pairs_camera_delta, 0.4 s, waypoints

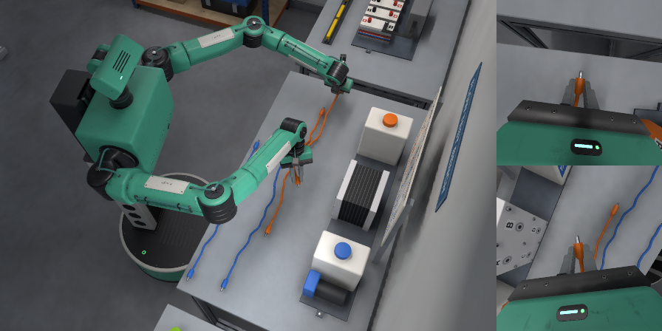R 175 47 1576, 13 79 60, -98 19 -3, 16. L 396 -326 1904, 25 16 96, 88 38 -29, 16. Base. Camera 1564, -7 -50 -86

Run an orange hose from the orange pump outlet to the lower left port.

R: position x=+13 y=-20 z=-4 rotation rx=-1.0 ry=-7.7 rz=-13.1 grip=-16 | L: position x=-6 y=-21 z=-77 rotation rx=+1.5 ry=+9.7 rz=+16.6 grip=-16 | base forward=+0 left=+0 turn_left=+0.0
